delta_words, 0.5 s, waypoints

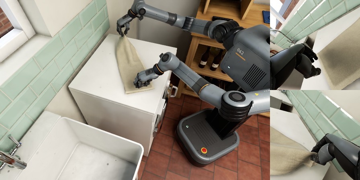R -95 705 1031, -9 100 -3, -98 -9 -18, 2, tips 16 34 124, 24 53 126, 6 52 125, -14 42 57. L 32 757 614, -13 99 -2, 98 13 16, 30, tips 17 -24 124, 26 -70 125, 6 -70 125, -13 -40 67. Camera 825, -1 80 60, 100 2 0

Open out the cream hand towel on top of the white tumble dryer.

R right 13 down 36 away 8 tipaway 1 tipright 5 close 2t504533485i499481492m500486491r500499500 L right 0t500500500i500501499m500500500r500499500
